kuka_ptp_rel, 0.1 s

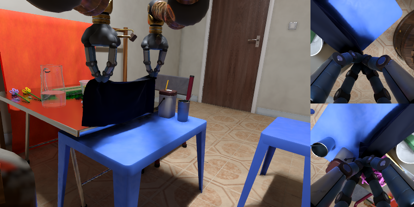R joints 24 56 -37 55 30 -103 -38, 860 -349 704, 0 0 -100, 71 71 0, 0, tips 0 -6 181, 12 0 180, 0 11 180, -10 2 180. L joints -72 55 68 85 -51 -104 44, 642 -132 705, 0 0 -100, -71 -71 0, 1, tips 0 9 180, 13 0 179, 0 -12 179, -11 1 179. Torso joints 181. Camera -122 -215 805, 96 -14 -25, -14 -99 5

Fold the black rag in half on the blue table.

R: PTP_REL {A1 -0.39, A2 0.73, A3 0.21, A4 -0.25, A5 0.19, A6 -0.50, A7 0.20}
L: PTP_REL {A1 0.33, A2 0.94, A3 0.16, A4 0.13, A5 -1.00, A6 -0.22, A7 -0.79}
L: GRIP(0.0)
SET_torso({t1 -1.2})
